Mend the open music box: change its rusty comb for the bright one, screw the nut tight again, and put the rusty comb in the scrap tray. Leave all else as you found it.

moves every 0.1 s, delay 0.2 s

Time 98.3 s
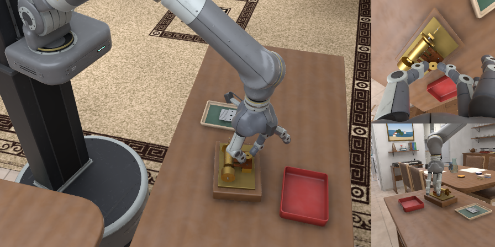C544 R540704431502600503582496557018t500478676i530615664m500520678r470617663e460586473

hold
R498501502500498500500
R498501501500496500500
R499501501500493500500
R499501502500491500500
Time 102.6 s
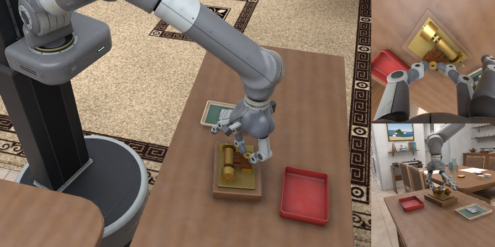C544 R542704431497600503448496585018t500478676i530615664m500519678r470617663e454588464

Rt500498500i500497502m500502500r500497502
Rt500497500m500503500
Rt500496500m500504500
Rt500495500i500505497m500506500r500504497
Ri500506496r500506496
Ri500507495r500506495
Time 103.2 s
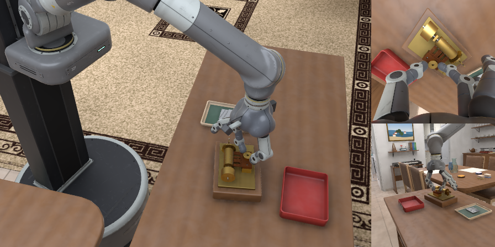C544 R542703431497600503448496585024t500475676i530615664m500522678r470616663e454588464

Ri500505496r500504497
R498500501500502500500r500502498
R498498501500508500500i500503498r500502498
R499496502500514500500
R499497502500517500500r500501499
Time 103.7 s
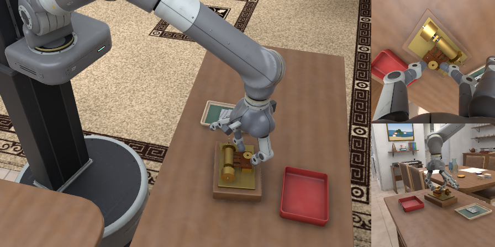C544 R542703431497600503449496586033t500471676i530623658m500527678r470624658e454588464

R498499501500518500500
R498500501499524500500i500501499
R499500501499531500500i500502498
R499500501500539500500
R499500501500546500500
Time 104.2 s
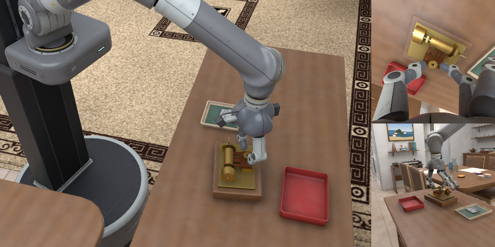C544 R541702431498600504489496599033t500471676i530623659m500527678r470625657e456586467

R499500501500549500500
R499500502500550500500
R499500501500550500500
R498500501500549500500
R498500501499549500500
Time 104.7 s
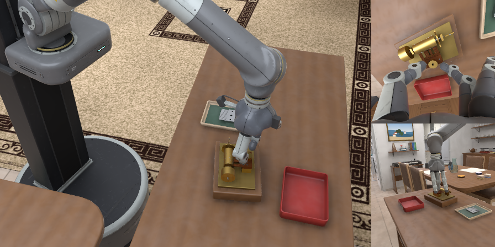C544 R540702431501600504564496576033t500471676i530623659m500527678r470625657e458585472

R499500501499549500500
R499500501500549500500
R498500501500550499500
R499500502500549499500
R499500502500549500500
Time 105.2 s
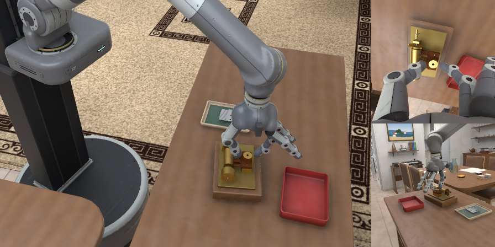C544 R539702433504600501600496491033t500471676i530623659m500527678r470625657e462585478

R499501501500549501500
R498500501500549500500
R498500502499549500500
R499500502499550500500
R500501502500549500500
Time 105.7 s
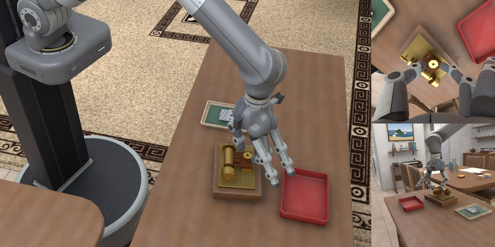C544 R540702434503600498549496413033t500471676i530623659m500527678r470625657e466585485

R499501501500549500500
R498501501500549500500
R499500501499549500500
R499500501499549500500e516518511
R499500501500550500500
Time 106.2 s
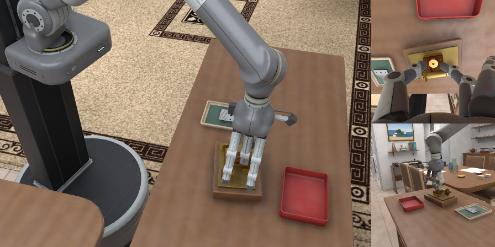C544 R542702435499600496456496410033t500471676i530623659m500527678r470625657e471587493

R499501500500549500500
R499501500499549500500
R499501501499549500500
R499500501500548500500
R498500500500542500500
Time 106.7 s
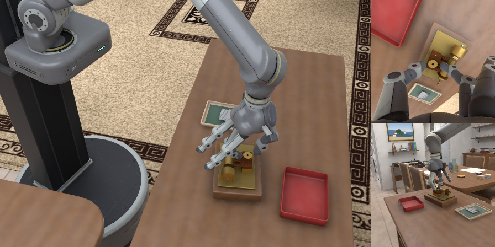C544 R543702433496600498401496485033t500471676i530623659m500527678r470625657e476591501

R498500500499535500500
R498501501499526500500
R499501502500518500500
R499500502500509500500
hold
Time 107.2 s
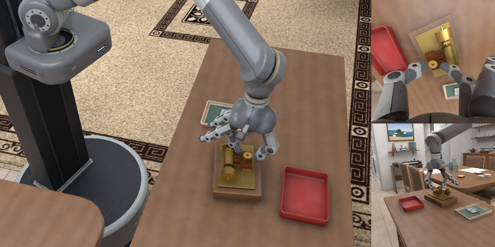C544 R543702431496600501419496559033t500471676i530623659m500527678r470625657e480596507

hold
hold
R499502500
R500503500
R500504501
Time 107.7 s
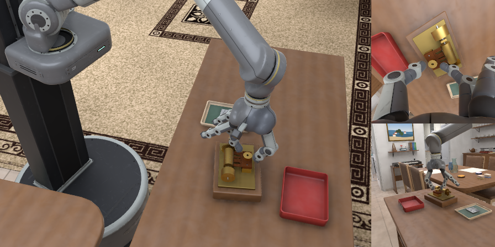C544 R543702432496600501422496563033t500471676i530623659m500527678r470625657e480596507

R499505501
R499505501
R499504501
hold
R499500501
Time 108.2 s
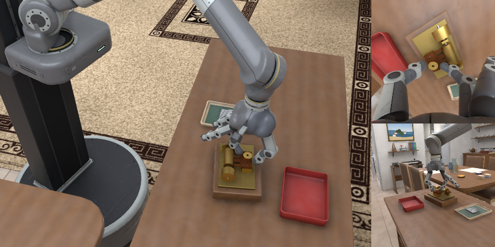C544 R543704431496600501422496563033t500471676i530623659m500527678r470625657e481598507

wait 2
Rt500505500i500502498m500496500
Rm500495500
Rt500505500
Rt500505500m500495500
Rt500505500m500495500
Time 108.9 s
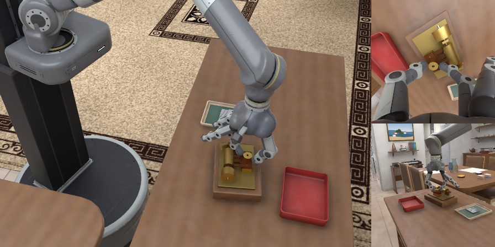C544 R543705431496600501422496563026t500474676i530622659m500524678r470625657e481598507

Rt500505500m500500501
Rt500503499i500502498m500496499r500499501
Rt500507497i500499500m500489496r500495505
Rt500511495i500495504m500482492r500493506
Ri500493506m500482493r500493506
Rt500512496i500494505m500481493r500492506
Ri500495503r500492506
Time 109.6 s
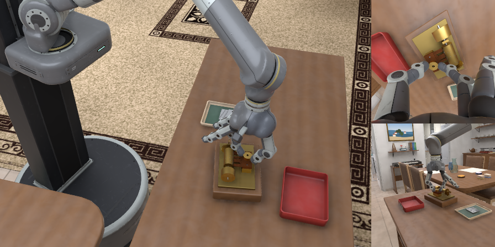C544 R543705431496600501422496563020t500478676i530617663m500521678r470621660e481598507

Ri500495503r500492506
Rr500492505
Ri500501499r500492505
Rr500493505
Rr500492504
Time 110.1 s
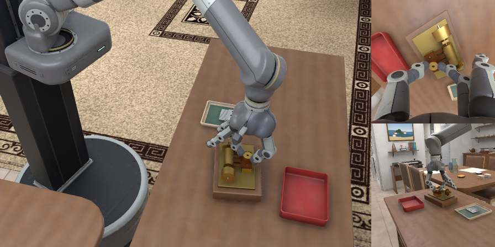C544 R543705431496600501422496563019t500479676i530603673m500520678r470608669e481598507

Rr500495503
Rr500500499
Ri500503498r500505497
Rr500507496
Rr500507496
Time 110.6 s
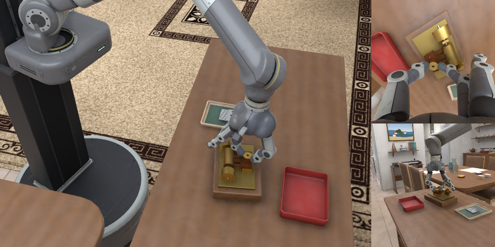C544 R543705431496600501422496563019t500479676i530603674m500520678r470602673e481598507

Ri500503498r500507495
Rr500507495
Ri500503498r500507495
Ri500503498r500507495
Rr500507495
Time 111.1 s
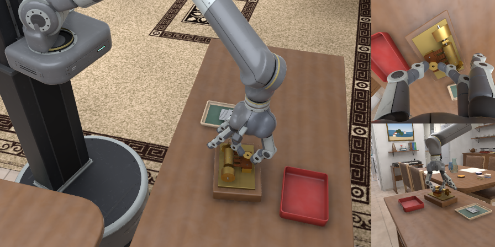C544 R543705431496600501422496563019t500479676i530601675m500520678r470611668e481598507

hold
hold
R499500501500498500500
R499500501500495500500
R499500501500493499500
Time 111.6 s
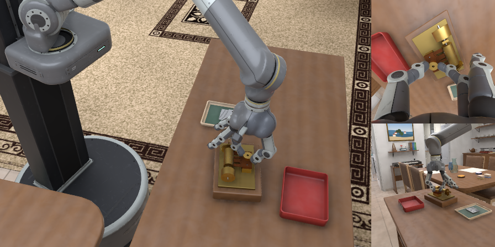C544 R543705431496600501422496563019t500479676i530600675m500520678r470620661e481598507

R499500501500490499500
R498500501500487500500
R498500501500485500500
R498500501499485500500
R498500500499485500500
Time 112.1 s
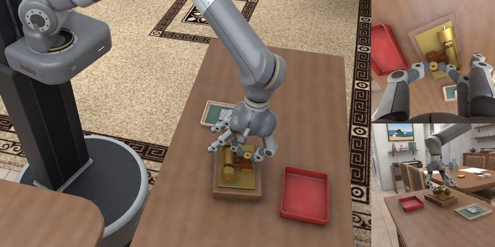C544 R543705432496600501411496546018t500479676i530600675m500520678r470620661e479596505

R498500501500484500500
R498499501500485500500
R498499501500487500500
R498500501500489500500
R498500501500492500500
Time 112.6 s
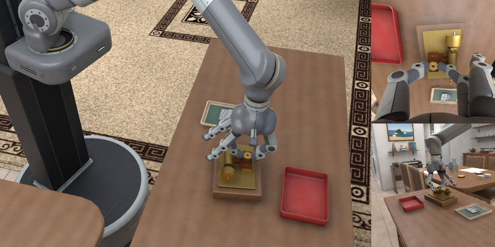C544 R543705432496600499402496521018t500479676i530600675m500520678r470620661e478594503

R498499501500494500500
hold
hold
Ri500503498r500504496
hold
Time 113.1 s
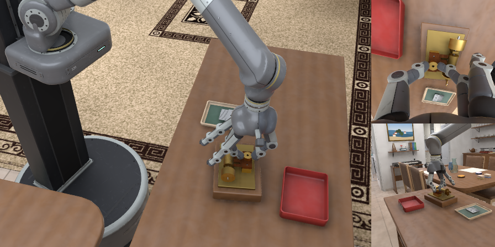C544 R543705433496600499400496507018t500479676i530600675m500520678r470620661e477593502

Rr500505496
Ri500503498r500504497
Ri500503498
Ri500503498r500501499
Ri500503498r500502498
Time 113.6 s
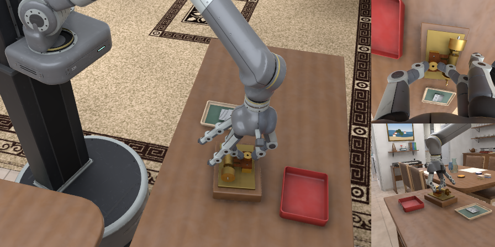C544 R543705433496600499400496507018t500479676i530598676m500520678r470625656e477593502

Ri500503498
hold
hold
R498499502500497500500
R498499502500494500500
R498499501500492500500
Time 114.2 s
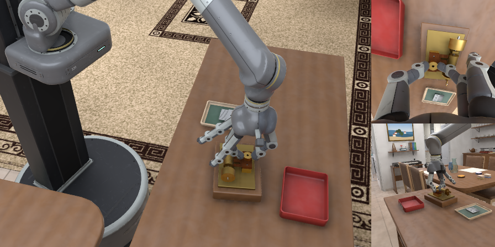C544 R543705433495600499400496505018t500478676i530593679m500519678r470627655e477593502

R498499501500490499500
R498499501500486499500
R498499501500483500500
R498500501500483500500
R498500501500483500500
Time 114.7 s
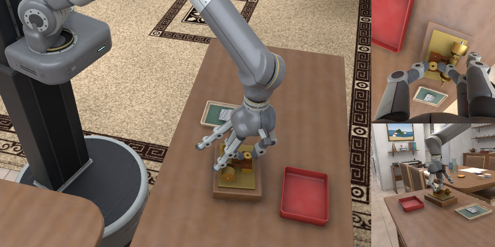C544 R543705433496600498402496482018t500478676i530593679m500519678r470627655e476592500

R498500501500483500500
R499500501500483500500i500503498r500502498
R499500501500482500500i500503498
R499500501500482499500i500503498
R499500501500483499500i500503498
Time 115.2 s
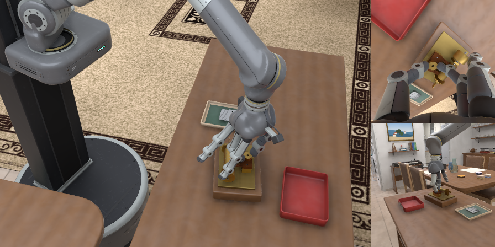C544 R543705434496600497411495454018t500478676i530595678m500519677r470628654e475591498

R499500501500483500500
R499500501500483500500i500503498
R497500502500482500500i500503498
R496500503500482501500i500503499
R496501504500482501500
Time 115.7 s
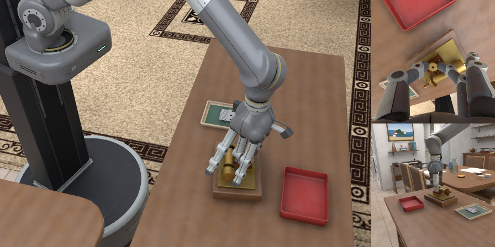C544 R543704434499600496434496425018t500477676i530590680m500519678r470629653e473589495

R496501503500482501500i500503499
R495501503500483501500i500503499
R494501502500482501500t500507497i500503498m500485494
R494501502500482501500t500507498i500503498m500487495
R494501501500483501500m500489496
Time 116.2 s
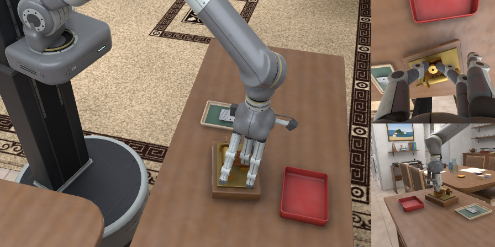C544 R543704435501600495462496407014t500478676i530592680m500515676r470629653e471588492

R495501501500483501500i500503499m499492497
R495501500500482501500m499495498
R495500500500482501500m499498499
R494500499500485501500t500506498i500503498m499500500
R494500498499488501500t500506498i500503498m500494497
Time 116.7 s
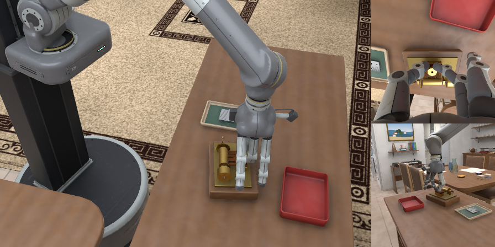C544 R543704435502600496492496400006t500479676i530591680m500509674r470629653e470587490

R495501498499491500500i500504498
R495501498500493500500t500504498i500508496
Ri500508496
hold
Ri500505497
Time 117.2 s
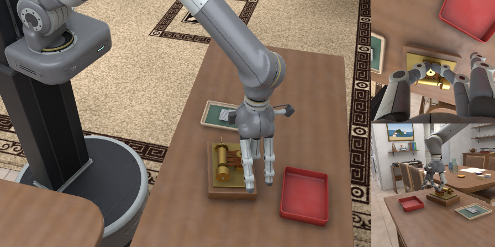C544 R541704435503600497511496401000t500482675i530599676m500504672r470629653e468586488

Ri500504498
Ri500504498
R499499501i500505497
R500496501i500503498
R500493500499501500500i500503498
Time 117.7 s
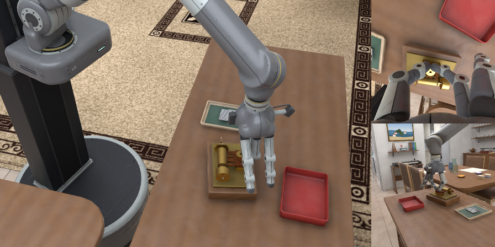C544 R541704435502600497511496401000t500482675i530605672m500504672r470629653e468586488

R499492500499502500500i500503498
R498495501t500502500
Ri500503498
Ri500503498
hold
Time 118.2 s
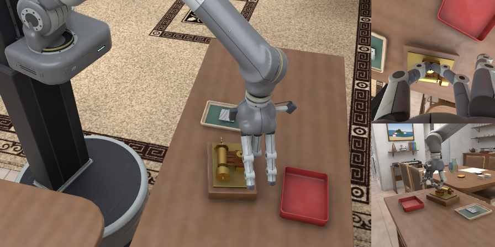C544 R542701435502600496509496400000t500483675i530609669m500504672r470629653e468585489

Rt500494501i500513490m500517506r500496504
R497500501500502500500t500487501m500524506
R495499501500504500500
R494499501500506500500m500512502
R494499502500508500500t500496500i500505496
R494499502500509500500
R494500502500509500500
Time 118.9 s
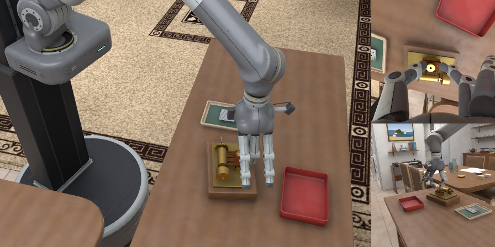C544 R540701435502600496503496400031t500472676i530621661m500526678r470625656e468585489

R495500501500507500500
R496500501500505500500
hold
hold
hold
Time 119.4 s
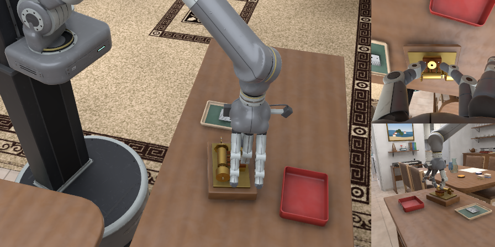C544 R538701435501600496488496401033t500471676i530625657m500527678r470625657e467583491

R498502502
R498503502
R498505502
R497506502
R497506502
R497505502
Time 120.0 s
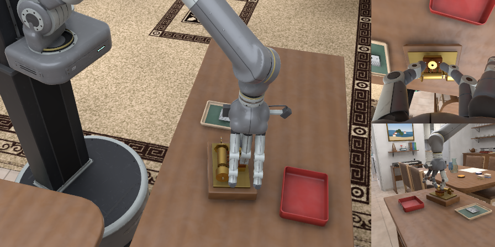C544 R538702435501600496488496401033t500471676i530625657m500527678r470625657e467583491

R498505502
R498503502
hold
hold
hold
